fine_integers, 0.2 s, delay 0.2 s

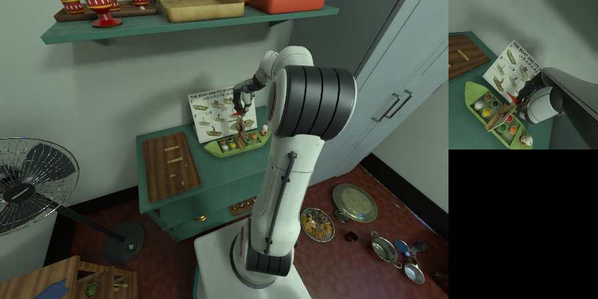R 639 -203 274, -3 -2 -100, 98 21 -3, 8, tips 22 50 177, 34 79 178, 9 80 178, -14 61 79, -31 60 72. Base. Camera 14 128 788, 61 -23 -76, -35 -94 0
63949,-20257,27399,-19720,-24368,557,800,2245,5029,17653,3370,7928,17776,940,7991,17775,-1440,6124,7931,-3121,5983,7197,0,0,0

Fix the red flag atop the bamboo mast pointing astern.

63929,-20333,27257,-19719,-24368,557,0,2247,5928,17354,3287,7545,17641,828,7489,17552,-1505,6090,7945,-3052,5985,7181,-1,-9,-2
